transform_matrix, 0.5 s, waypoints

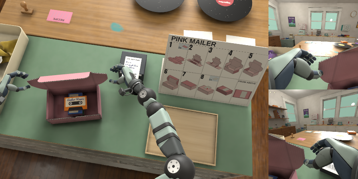R 679 -172 160, 18 80 -57, 98 -9 17, 35, tips 13 16 105, 17 63 105, 3 63 105, -10 64 102. L 646 180 164, 33 -75 -58, -94 -29 -17, 36, tips 13 -15 104, 18 -63 105, 3 -63 105, -10 -64 102. Base. Camera 224 -263 1100, 38 0 -92, 1 -100 1
right matrix: -0.081 0.981 0.175 0.679 0.589 -0.094 0.803 -0.172 0.804 0.168 -0.570 0.160; gripper: 0.035; thumb: 0.013 0.016 0.105; index: 0.017 0.063 0.105; middle: 0.003 0.063 0.105; ring: -0.010 0.064 0.102
left matrix: 0.040 -0.944 0.328 0.646 -0.600 -0.285 -0.747 0.180 0.799 -0.167 -0.578 0.164; gripper: 0.036; thumb: 0.013 -0.015 0.104; index: 0.018 -0.063 0.105; middle: 0.003 -0.063 0.105; ring: -0.010 -0.064 0.102
base: 0.000 0.000 0.000

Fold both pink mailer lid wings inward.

right matrix: -0.093 0.983 0.156 0.680 0.590 -0.072 0.804 -0.147 0.802 0.167 -0.574 0.154; index: 0.017 0.064 0.106; ring: -0.010 0.063 0.102
left matrix: 0.052 -0.938 0.342 0.640 -0.600 -0.304 -0.741 0.164 0.799 -0.166 -0.578 0.155; gripper: 0.035; thumb: 0.012 -0.015 0.104; middle: 0.003 -0.063 0.106; ring: -0.010 -0.063 0.102
